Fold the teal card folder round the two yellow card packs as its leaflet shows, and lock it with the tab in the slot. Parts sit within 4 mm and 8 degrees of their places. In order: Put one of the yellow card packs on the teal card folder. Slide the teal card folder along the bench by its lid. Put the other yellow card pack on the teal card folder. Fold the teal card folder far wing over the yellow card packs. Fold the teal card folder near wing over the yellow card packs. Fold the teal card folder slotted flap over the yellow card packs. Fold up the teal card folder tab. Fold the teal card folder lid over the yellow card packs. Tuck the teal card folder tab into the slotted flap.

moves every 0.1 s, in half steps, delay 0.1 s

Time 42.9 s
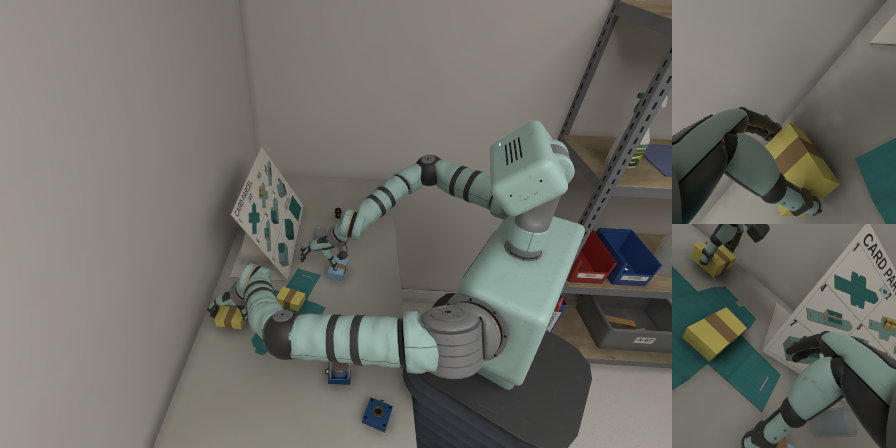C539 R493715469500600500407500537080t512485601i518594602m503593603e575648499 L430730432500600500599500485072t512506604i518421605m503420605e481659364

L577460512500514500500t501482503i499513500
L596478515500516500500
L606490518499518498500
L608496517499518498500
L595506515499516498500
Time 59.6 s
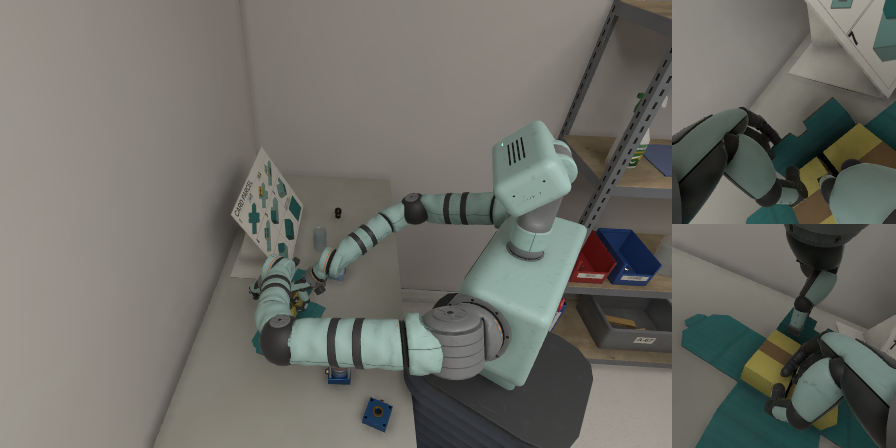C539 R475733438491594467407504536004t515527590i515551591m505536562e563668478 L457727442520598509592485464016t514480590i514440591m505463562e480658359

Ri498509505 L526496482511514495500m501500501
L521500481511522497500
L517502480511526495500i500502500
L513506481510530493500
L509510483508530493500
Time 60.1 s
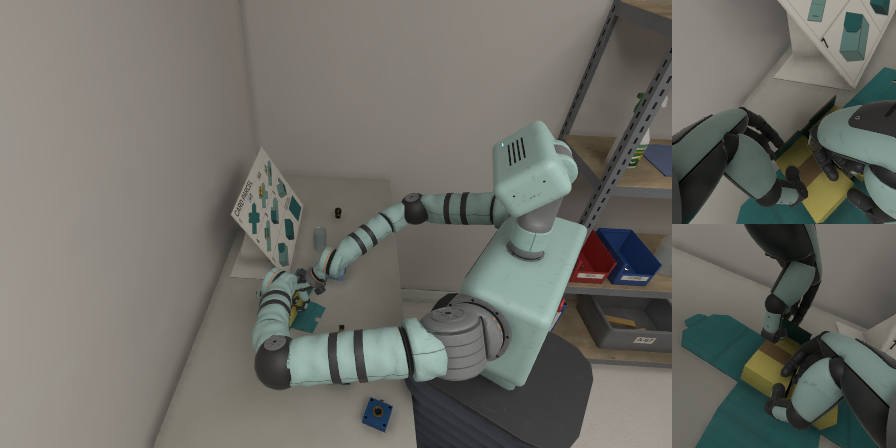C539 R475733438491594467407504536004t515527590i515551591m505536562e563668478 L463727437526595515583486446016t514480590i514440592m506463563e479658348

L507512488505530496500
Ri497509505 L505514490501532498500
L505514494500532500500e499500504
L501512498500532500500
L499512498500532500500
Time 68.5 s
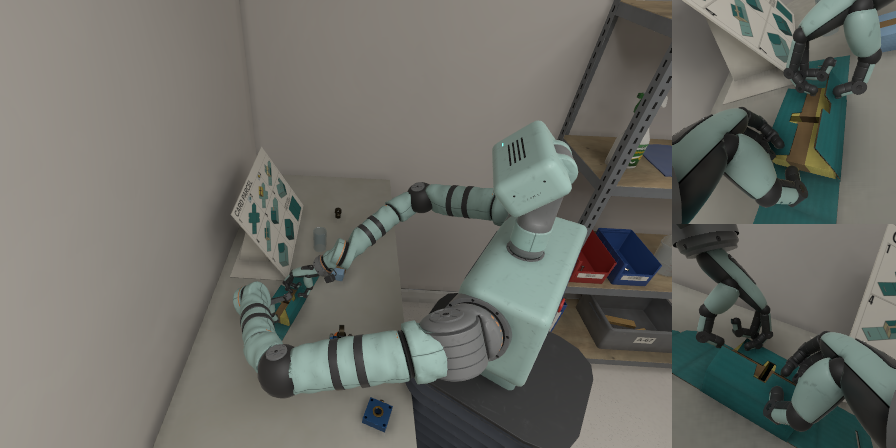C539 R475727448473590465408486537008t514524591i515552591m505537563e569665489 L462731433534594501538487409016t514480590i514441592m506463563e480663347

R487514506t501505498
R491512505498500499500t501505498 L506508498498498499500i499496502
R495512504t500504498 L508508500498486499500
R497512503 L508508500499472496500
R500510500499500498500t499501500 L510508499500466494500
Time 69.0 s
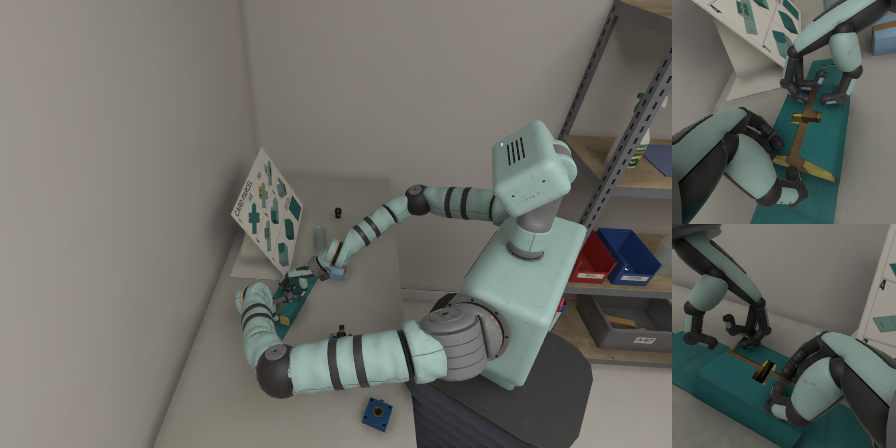C539 R472732449474588460408490537002t516529589i515552591m505537562e567666485 L462731433534594505548487413016t514480590i514441592m506463563e480661345

R501508502498500494500 L510508499500464494500
R501504502t499499501 L509508501501462496500
R502502499499500498500t498498502 L509508501501462496500i499498502
L506508500501462496500
Rt498497502 L506508500501462496500
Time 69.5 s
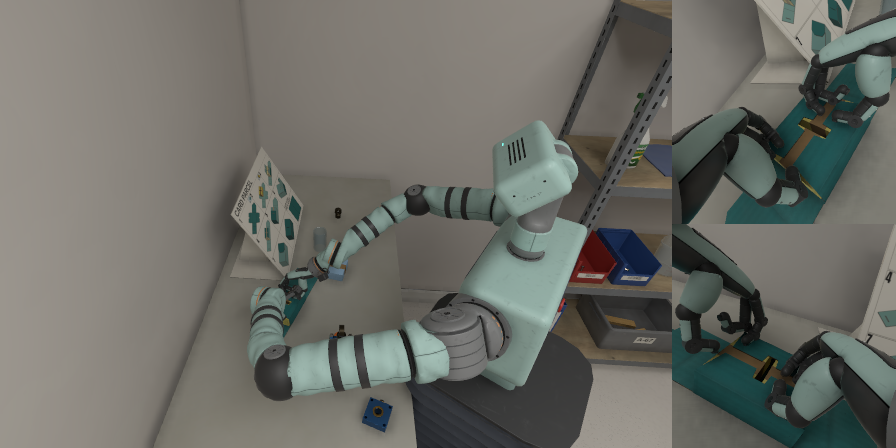C539 R472732449477588459407493537001t516530589i515552591m505537562e565664484 L464731435533592520574487434016t514480590i514440592m506463563e480659343

Rt497496503 L506508500500462500500i499499502
L506510500502466506500
Rt497495503 L504512499508478514500
R503500503500502500500t496495503 L504514499512490519500
R505484517505506494500t496494503 L503512497508498514500i498498502
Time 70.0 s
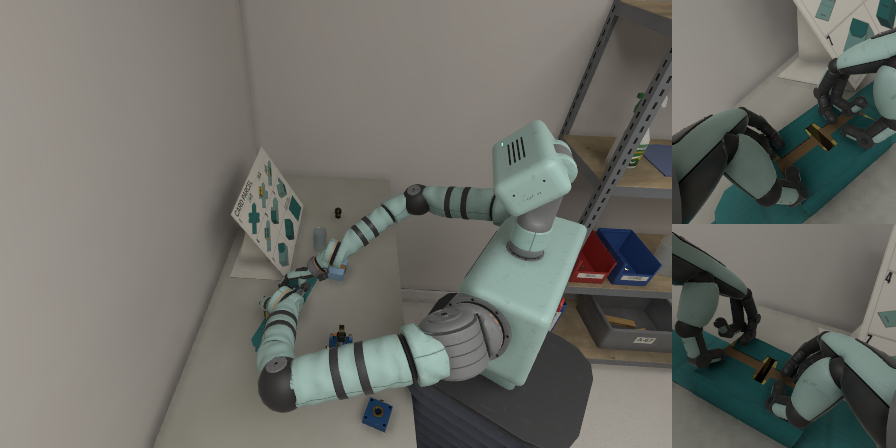C539 R472732449477588459407493537002t516529589i515552591m505537562e565664484 L464732435520593532588497453015t514480590i514441592m506463563e481664341

R507468531509510489500t496494503
R510472539508520485500t500499500e495456510
R514488538507528483500t502502499e495468504
R515494537507530483500e493480498
R515496535509530483500
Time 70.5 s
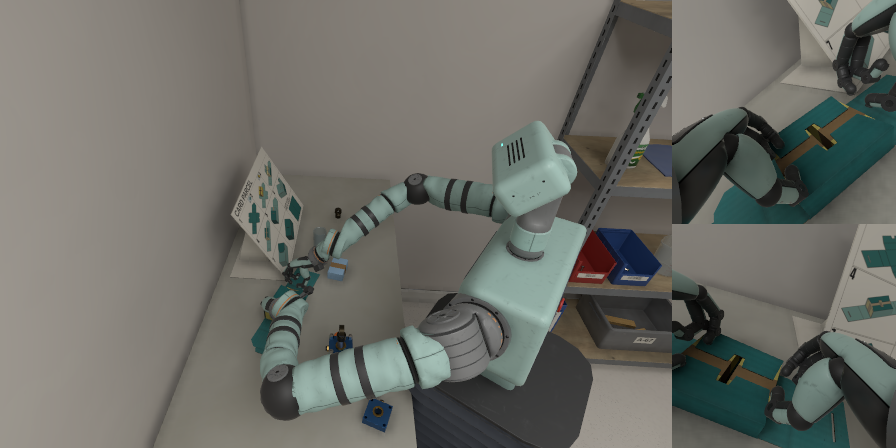C539 R474728459481593468415501553006t514526591i515552591m505537562e565656487 L464732435516593534588502453015t515480590i514441592m506463563e482667339

R514498538509530483500t501501499 Lt499501502
R514498538507530483500
R513498536507530483500
R512498538509532483500
R514498538509532483500
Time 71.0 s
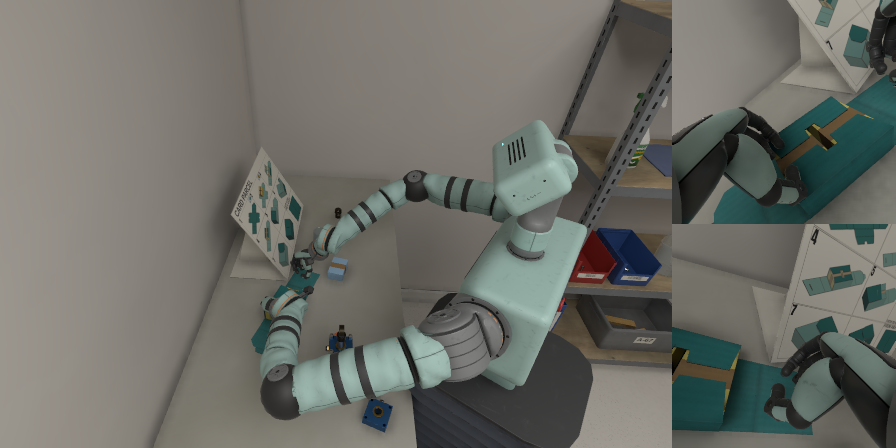C539 R479728469489597479435509575005t515527590i515552591m505537562e563653485 L464732435517593534588502453015t514479590i514441592m506463563e482667339

R514502538509530483500
R515512542507530483500 Lt498501502
R516522545505530484500
R516536547504528484500 Lt498502502
R515546543502522487500
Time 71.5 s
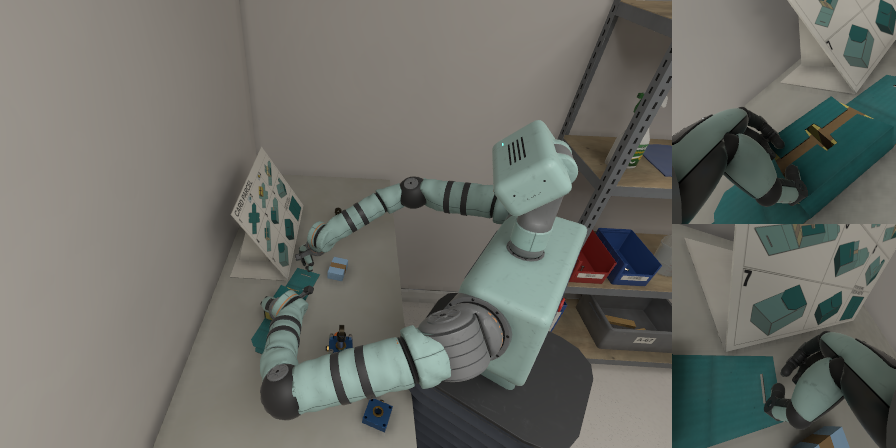C539 R483733483501599487463513592005t515527590i515552591m505537562e560657478 L464732435517593534588502453015t514479591i514441592m506463563e482667339

R510530526501512491500 Li499499501
R504508507
hold
R500498500
Lt498503501
hold
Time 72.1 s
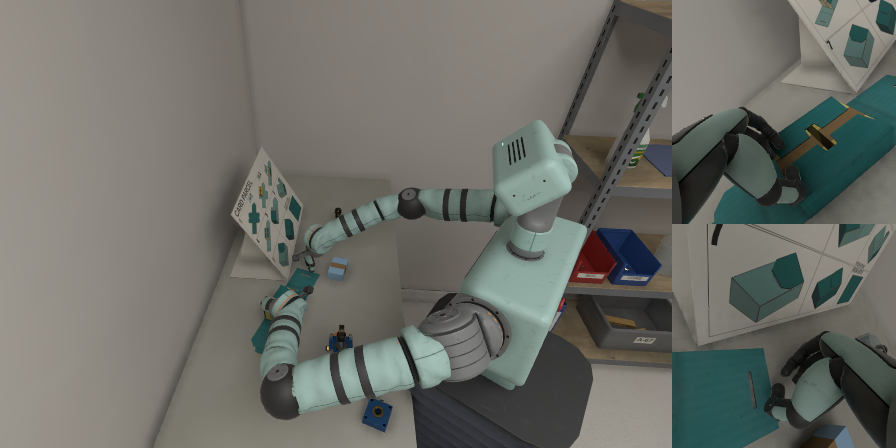C539 R485738486504599487469514594005t515527590i515552591m505537562e559661475 L464732435517593534588501453015t514480590i514441592m506463563e482667339

hold
hold
R501498498
R503498497
Li499498501
Lt497502502
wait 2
R498506501 L504508499t497503503
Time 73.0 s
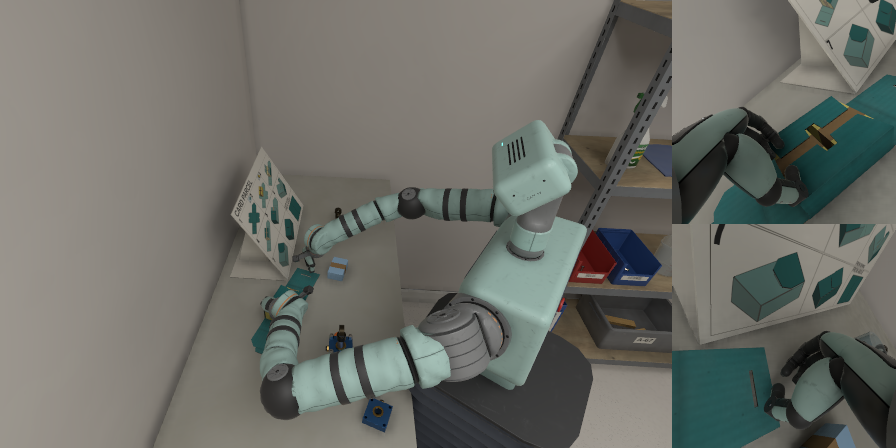C539 R485738486504599487469514594005t515527590i515552591m505537562e559661475 L464732435517593534588501453015t514480590i514441591m506463563e482667339

R498514501 L506508498
R500514500
R499508498500498500500 L503510497
R500502494 Li499500501
R499500490 Lt497505502
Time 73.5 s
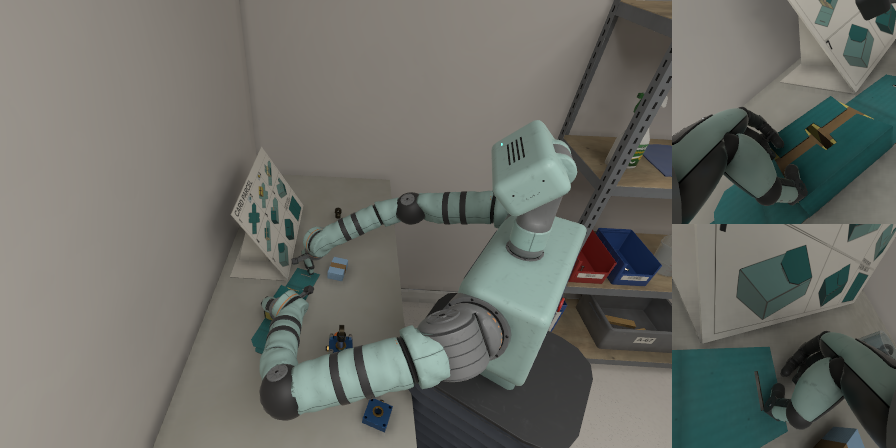C539 R484740486504599487468514594004t515527590i515552591m505537562e558664472 L465732435517593534588501453014t514478590i514440592m506463563e482667339

R498500488i500500501
R498500488 Lt497506502
hold
R500500494i500500501 Li499501500
R500496494
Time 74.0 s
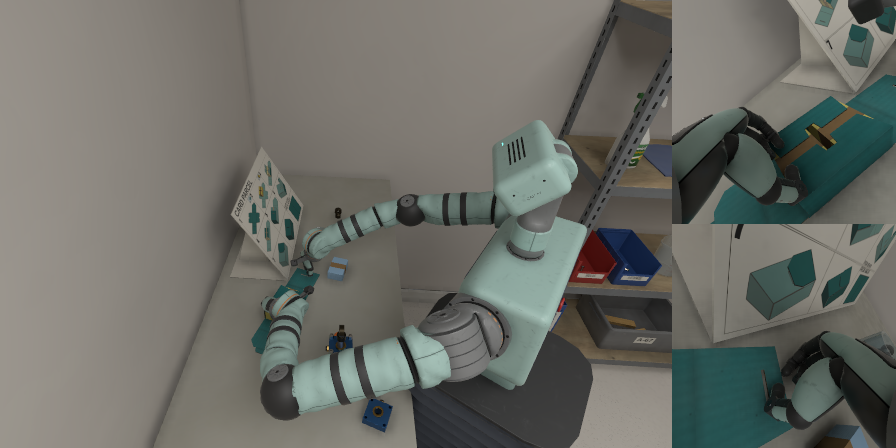C539 R483740484504599487468513594005t515527590i515552591m505537562e558664471 L465732435517593534588501453015t514479590i514440592m506463563e482667339

R500490492 Lt499502501i500502500
R500484492 Lt500498500i501504499m500500498
R500480494i500497499 Lt500496499i501506498m500500497
R500478494
R500474492i501495498 Lt499498501i500501500m500500497
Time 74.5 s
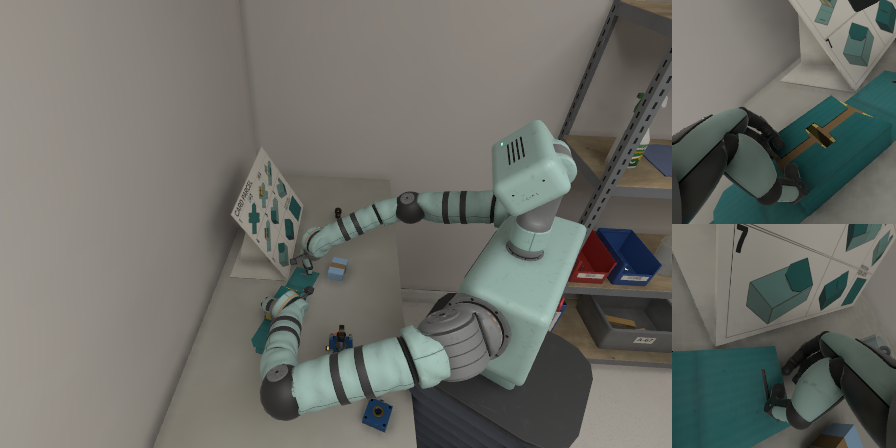C539 R483738483504599487468514594006t515527590i514555593m505537562e558662472 L465732435517593534588501453011t515478589i515444590m506463561e482667339

R499474490i501494498e495478504 Lt499500502i500498501
R498474488 Lt499501502m500500497
R498472486i501493497 Lt499502502i499497501
R497472484i502492497 Lm499500500
R495472483 Lt499503502
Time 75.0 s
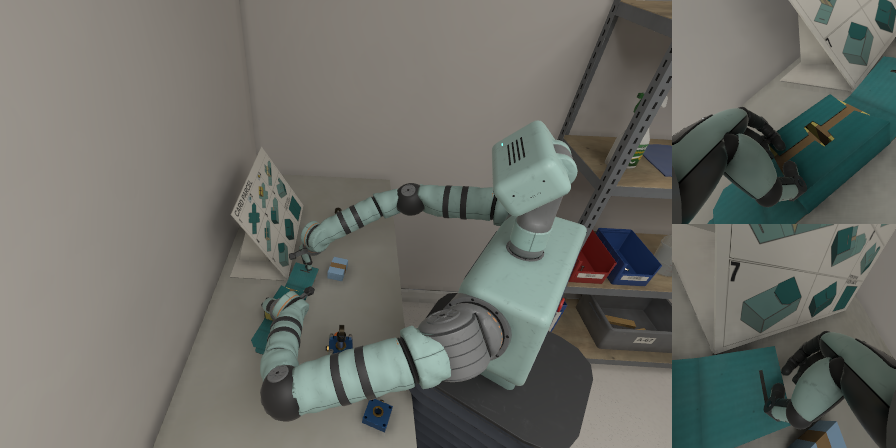C539 R482730482504599487468513594006t515527590i514555593m505537562e557655475 L465733435517593534588501453010t515476588i515445590m506463557e482667339

R496472480i502492497 Lm500500502
R496472478i501494497 Li500498501m500500502
R494474481i500498499 Lm500500502
R495476483i499504501 Lm500500502
R498478488498498501500i499505502
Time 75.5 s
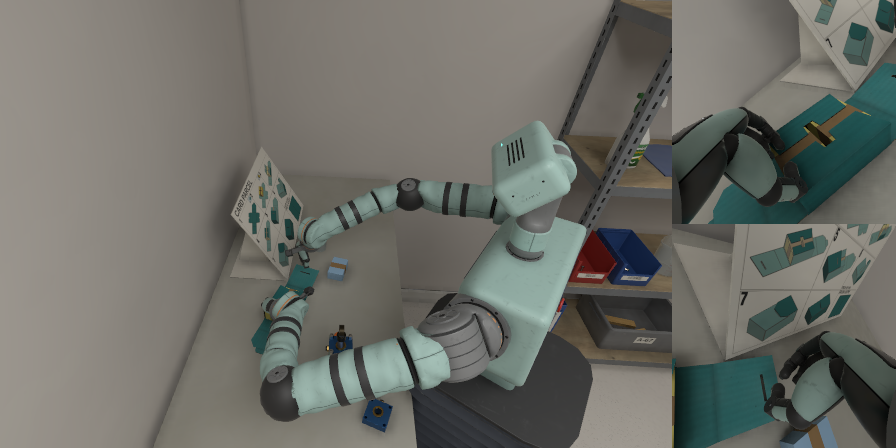C539 R480723477504599487468514594002t515527590i516547590m505537562e556651473 L465733435517593534588501453011t516477588i515444590m505463559e482667339

R503484503499488504500
R508490520501476510500
R514500531500470513500
R517508537497468511500 Lm500500501
R518516538497468511500
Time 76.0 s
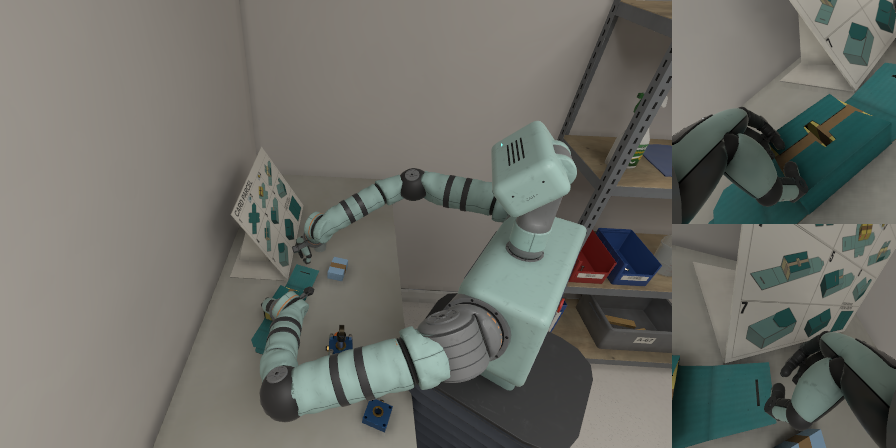C539 R481721479500599488453511588004t515527590i515552591m505537562e561648482 L465733435517593534588501453011t516477588i515444590m505463560e482667339

R517522535497468511500e537510547
R514526527495470512500e533516538
R511530522495470512500e533522532
R507530515495468512500
R504532507493468512500
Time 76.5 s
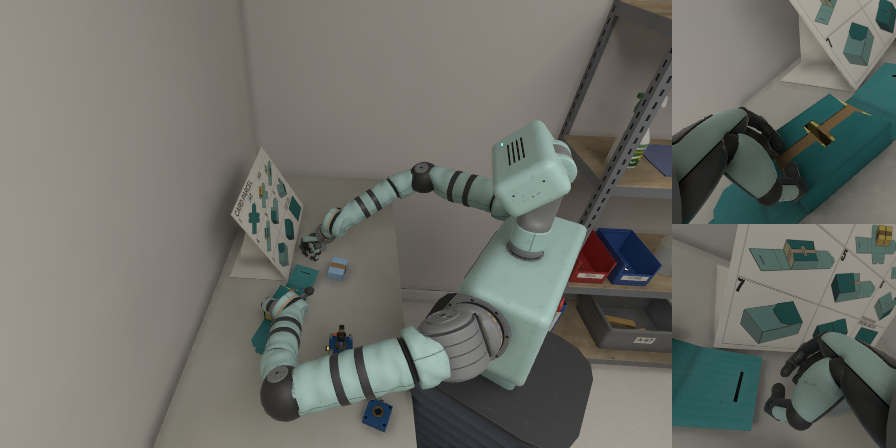C539 R485729488493598484426506567004t515527590i515552591m505537562e572653496 L465733435517593534588501453011t516477588i515444590m505463561e482667339

R502532501493468511500
R499530498493468511500
R499528496493468511500
R499524496492472509500
R499514498495484506500
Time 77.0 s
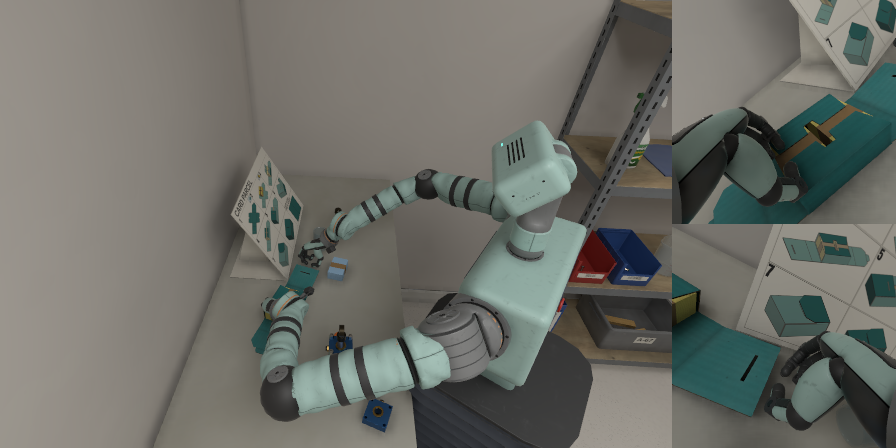C539 R485737488490596476410502543004t515527590i515552591m505537562e575660497 L465733435517593534588501453011t516477588i515444590m505463561e482667339

R499502498499494504500
hold
hold
R501504491489500503500 L502506501498498499500
R497510482477498507500 L504508501497498497500e497496511
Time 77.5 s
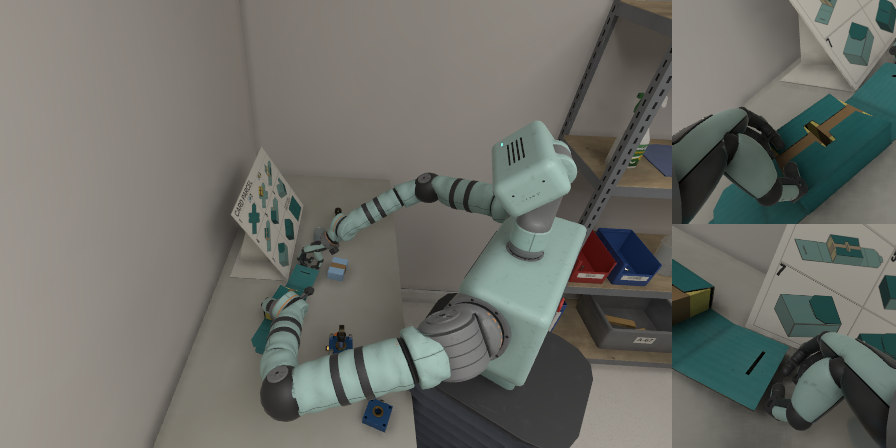C539 R484739487489596473407500536004t515527590i515552591m505537562e575662497 L465733435517593534588501453011t516477588i515444590m505463561e482667339

R495506485473498508500
R499500490474500510500
R500486492478500509500
R499472490481500508500
R497466484487500506500
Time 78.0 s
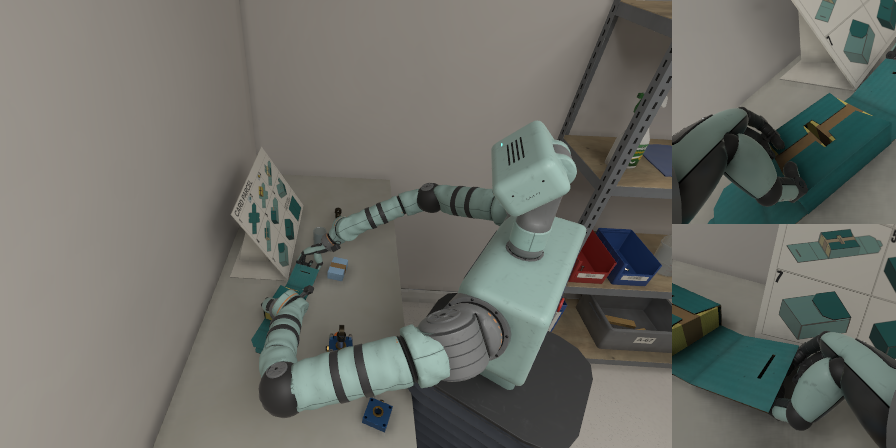C539 R483739483483586452407501535004t515527590i515552591m505537562e579671497 L465733435518593533589499454011t515477588i515443590m505463561e482666339

R494466479491500505500
R491474469494500502500
R487486458e478478490
R483496451
R483504451
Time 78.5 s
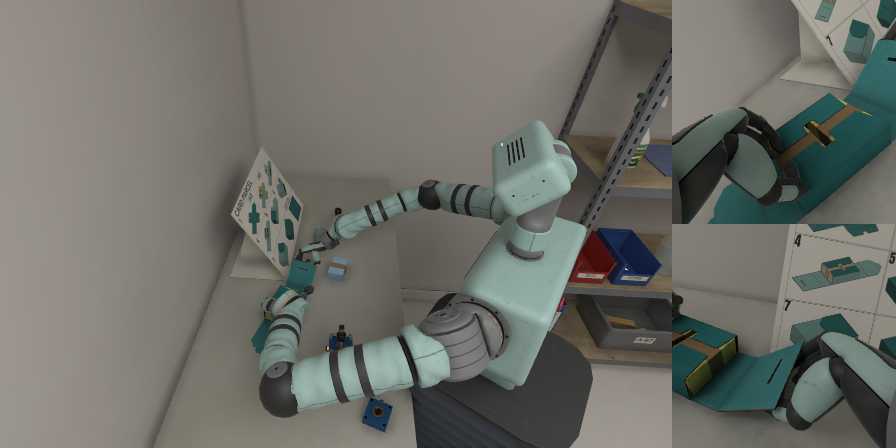C539 R480732475480582446407500536004t515527590i515552591m505537562e577667496 L465733435518593533589499454011t515477588i515443590m505463561e482666340

R484510453
R487512456
R488508462502500499500i499500500
R490502467504500499500
R492496473506500498500
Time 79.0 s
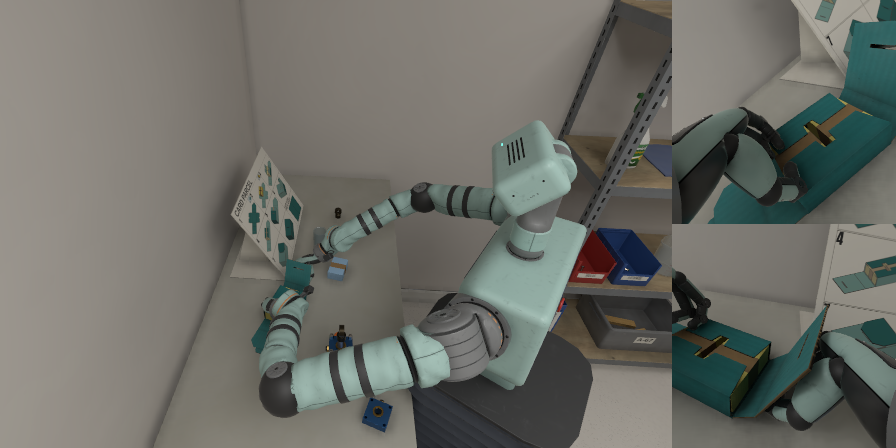C539 R476735464480582446407500536004t514527590i515552591m505537562e571666491 L465733435518593533589499454011t515477588i515443590m505463561e482666340

R493494477t500499502e476474482
R496482487e483470493
R499474490502500499500t500500501e492474500
R498470488t501500501
R497468482
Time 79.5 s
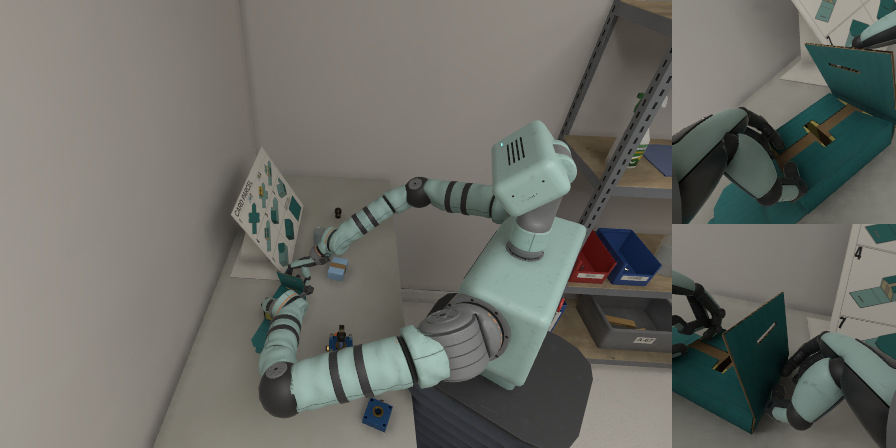C539 R474731459481584449407500536005t514527591i515552591m505537562e566658488 L465733435518593533589499453011t515477588i515443590m505463561e482666340

R495478476
R494490473
R494502473498500501500t501500500
R495510476496500501500
R495514485t501500500
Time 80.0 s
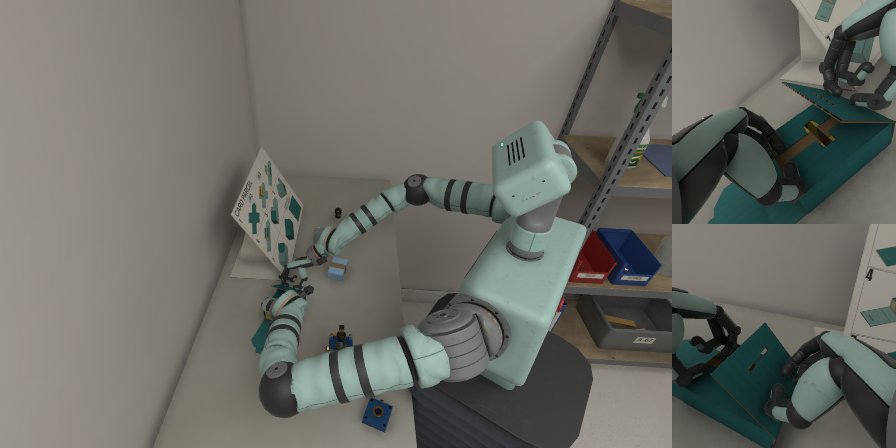C539 R471728453481583448407500536004t515527591i515552591m505537562e564658485 L465733435518593533589499453011t515477588i515443590m505463561e482666340

R498516488
R500516492
R500514494 L502504499499500498500
R501508498 L498486492495504497500
Rt499500500i500501501 L493468483491508499500
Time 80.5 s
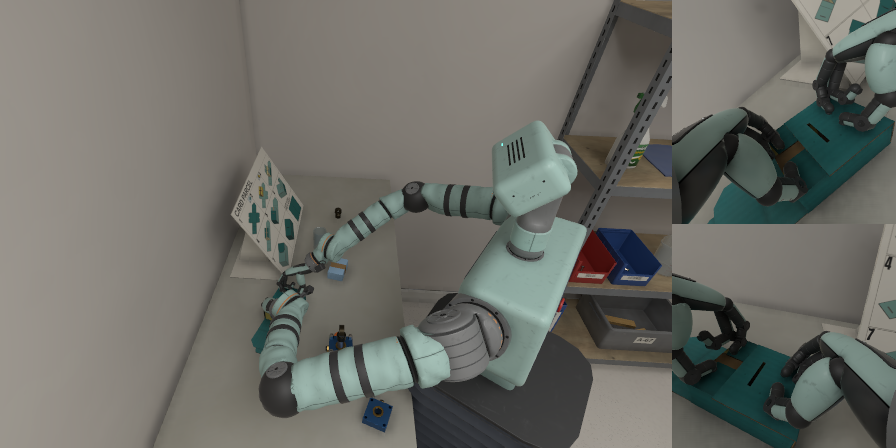C539 R470731451480583447407500536004t516527590i515551591m505537562e563661483 L465732434519593532588498453012t515477589i515443590m505463561e481664339

L486472475489516505500t499502501i499499501m500500501
Rt498500501 L484486469490524514500
Ri499502502 L483496465488528516500
Rt497500501i499502503 L483500465488528516500
L483500465488528516500
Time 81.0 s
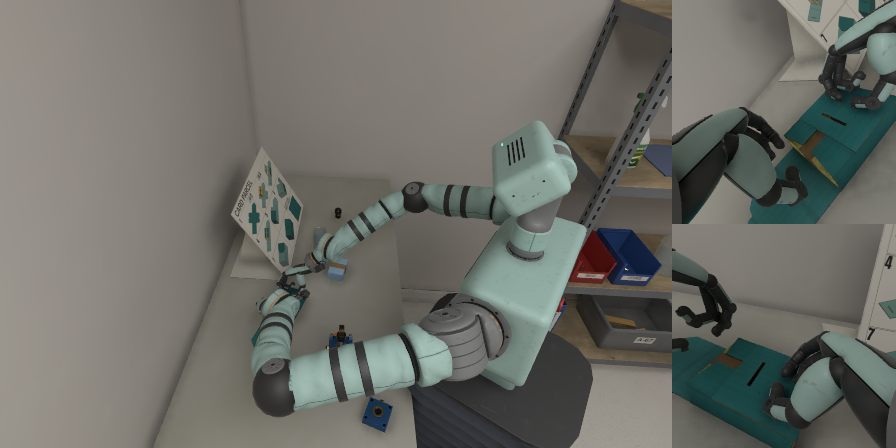C539 R470732451480583447407500536004t516527590i515551590m505536562e563661483 L461728427516597520579500439015t514480591i514442592m505463562e480657336

Rt497500501i499503503 L483500465488528516500
L486500467488526516500
L486504467490526516500
Rt496500501i499504503 L483510463490528516500
L484518461491528517500
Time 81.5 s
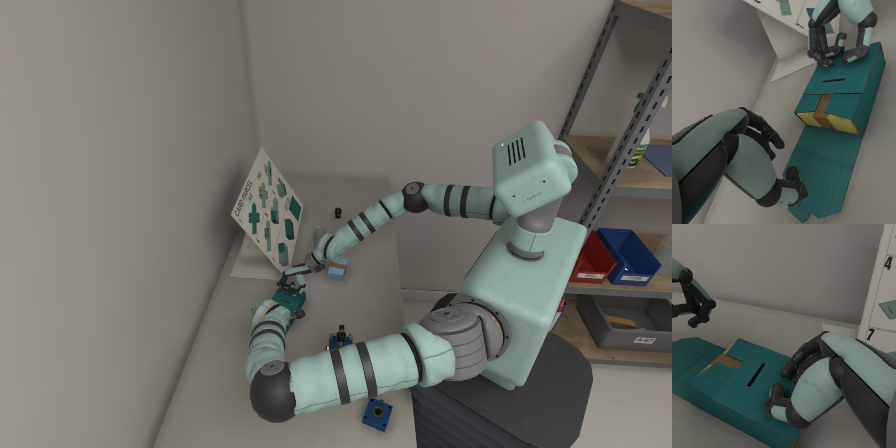C539 R470731451480583447407500536004t516527590i515550591m505536562e563661483 L456730416502600506558504418015t514480591i514442592m505463562e480651330

L485532457491526517500
Ri499505503 L485542458492522515500
L491528476497512509500
L498508492
L500498500500500500500
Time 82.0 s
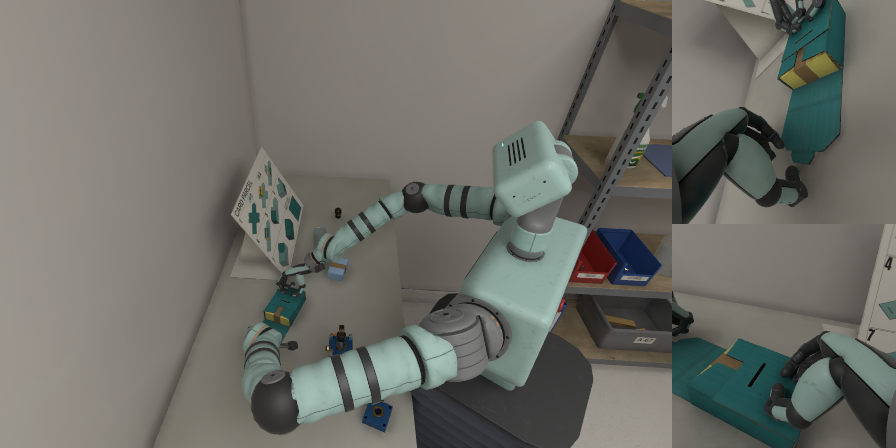C539 R470731450480583447407500536004t515527591i515551592m505536562e563661483 L452738407490599501541505409015t514480591i514442592m505463562e481653327

hold
Ri499505502
Rt496500500
hold
L501500502
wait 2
Ri499505503 L501498502
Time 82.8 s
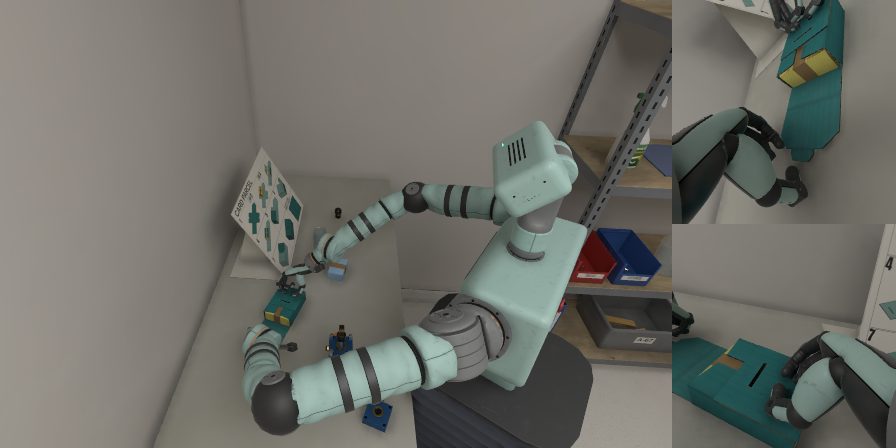C539 R470731450480583447407500536004t515527590i515552591m505536562e563661483 L451738407490599501541505409015t514480591i514442592m505463562e481653327

hold
Rt497499501 L501498502
L501502502505500503500
L500508500512500507500
L500510500514500506500
L500510500507500504500
Rt496499502 L502506506
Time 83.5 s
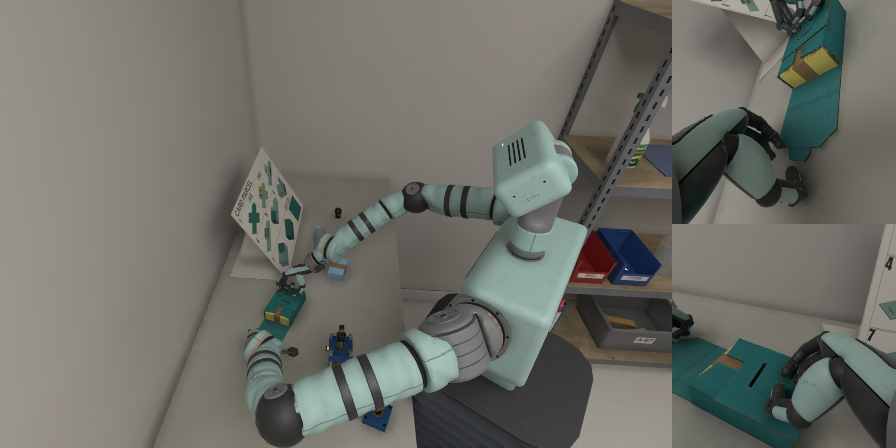C539 R470731450480583447407500536004t515527590i515552591m505536562e563661483 L451740407487599508541513410015t514480591i514442592m505463562e483658324

L503502510
L503502511
L503502511
Rt497498501 L503502510
L502502508t502501501
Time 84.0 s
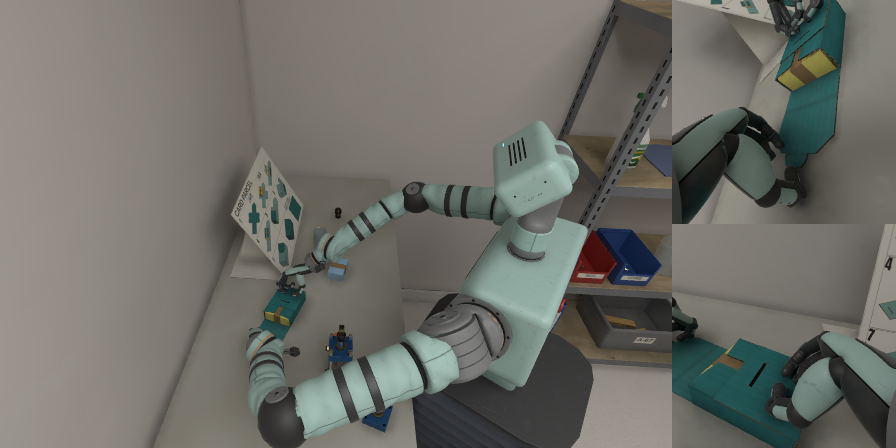C539 R470731450480583447407500536004t514528591i515552592m505536562e563661483 L452740409486599509541514410015t513480590i514442592m505463562e483660325

L502498508
Rt497497501i499504502 L502494508
L502488506502500501500
Ri498504502 L504480505507500504500t504499499
L504474507512500505500t504498499
